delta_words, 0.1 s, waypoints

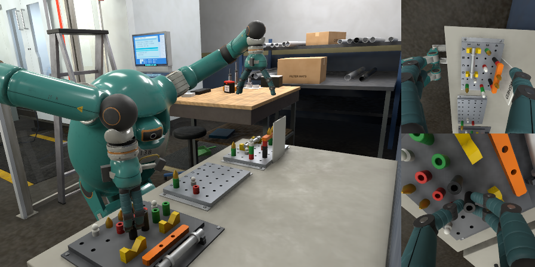R -163 339 538, -1 100 -1, 42 0 -91, 8, tips 0 -14 146, 12 12 147, -12 12 147. L 217 164 1176, 0 100 0, 82 0 -58, 126, tips 0 75 145, 12 -74 147, -12 -74 147. Base. Camera 390, -1 27 96, 100 4 0

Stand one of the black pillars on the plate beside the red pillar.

R right 0 close 8t500507497i500496499m500495498 L left 1 B500500500
